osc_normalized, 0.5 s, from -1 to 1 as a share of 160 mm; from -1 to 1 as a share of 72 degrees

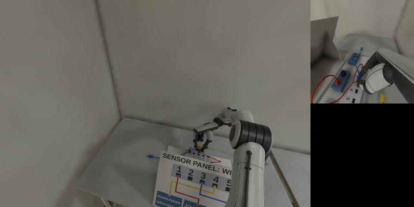R 592 18 96, -54 3 -84, 6 100 0, 3, tips 22 49 176, 23 82 178, 10 64 90, -14 61 80, -32 59 73. Base. Camera 28 177 815, 79 19 -58, 24 -97 0

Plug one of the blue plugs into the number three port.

[-0.006, -0.012, -0.041, 0.010, 0.018, 0.000, 1.00, 0.000, 0.000, 0.000, 0.000, 0.000, 0.000, 0.000, 0.000, 0.000, 0.000, 0.000, 0.000, 0.000, 0.000, 0.000, 0.000, 0.000, 0.000]
